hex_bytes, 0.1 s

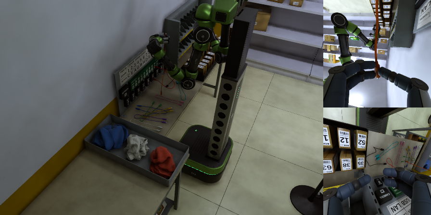R 323 1176 2113, -31 88 -36, -21 -43 -88, 24, tips 0 -21 129, 12 20 131, -12 20 131. L 40 910 1774, 61 17 77, -78 0 62, 3, tips 0 10 128, 12 -11 131, -12 -9 132. Base. Camera 1490, 1 67 74, 100 -1 0

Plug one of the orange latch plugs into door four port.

800800800800800800CF6800800800800800800800800800800800800800800800FFF800800800800800800800800800800800800
